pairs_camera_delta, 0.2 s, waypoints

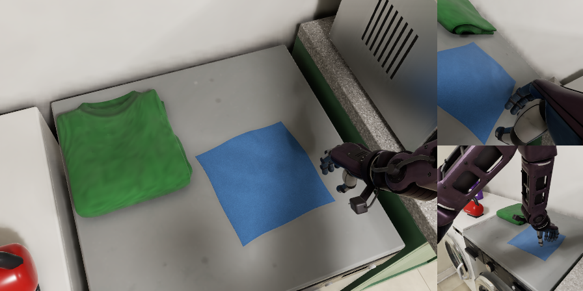R 219 63 782, -4 51 86, -45 -78 44, 29, tips 13 19 104, 18 60 105, 3 60 105, -10 61 102, -23 62 92. Camera 781, 4 -51 -86

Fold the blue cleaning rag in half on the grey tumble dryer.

position x=-1 y=+7 z=+11 grip=+1 thumb thumb_x=+1 thumb_y=-1 thumb_z=+0 index index_x=+0 index_y=+0 index_z=+0 middle middle_x=+0 middle_y=+0 middle_z=+0 ring ring_x=+0 ring_y=+0 ring_z=+0 little little_x=+0 little_y=+0 little_z=+0
